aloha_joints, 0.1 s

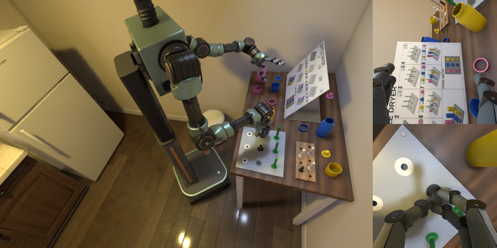R joints -9 13 97 16 -79 -3, 406 -291 55, 16 6 -99, 98 7 16, 0, tips 0 -8 144, 12 12 146, -12 -1 143. L joints 41 -7 36 62 -70 -79, 640 -38 215, 16 -88 -44, -35 36 -87, 126, tips 0 75 145, 12 -74 147, -12 -74 147. Torso joints 941. Base. Camera -36 -755 994, 7 63 -77, 90 -37 -23
[0.708, -0.114, 0.637, 1.077, -1.229, -1.382, 1.00, 0.000, 0.075, 0.145, 0.012, -0.074, 0.147, -0.012, -0.074, 0.147, -0.150, 0.219, 1.693, 0.276, -1.380, -0.053, 0.00, 0.000, -0.008, 0.144, 0.012, 0.012, 0.146, -0.012, -0.001, 0.143, 0.941, 0.000, 0.000, 0.000]

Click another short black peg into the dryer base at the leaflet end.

[0.709, -0.115, 0.634, 1.077, -1.228, -1.384, 1.00, 0.000, 0.075, 0.145, 0.012, -0.074, 0.147, -0.012, -0.074, 0.147, -0.147, 0.214, 1.678, 0.273, -1.369, -0.058, 0.00, 0.000, 0.006, 0.137, 0.012, -0.010, 0.135, -0.012, -0.007, 0.139, 0.941, 0.000, 0.000, 0.000]
